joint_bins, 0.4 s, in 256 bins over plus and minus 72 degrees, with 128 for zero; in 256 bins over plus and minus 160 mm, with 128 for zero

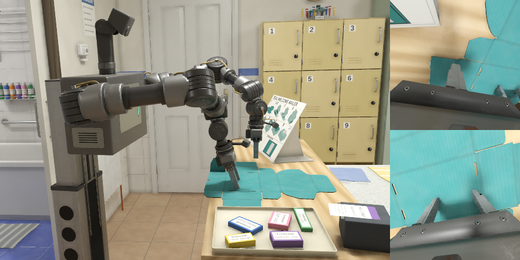R joints 99 -3 -114 94 -66 -11 4, 534 6 17, 31 2 -95, 6 -100 0, 79. L joints 106 26 -124 83 -60 20 -28, 598 248 51, 0 -9 -100, 6 -99 9, 0. Torso joints 753. Base. Camera 644 -1244 472, -20 96 -20, 98 20 -3

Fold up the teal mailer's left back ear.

128 128 128 128 128 128 128 184 119 116 128 103 123 130 117 0 129 128 128 128
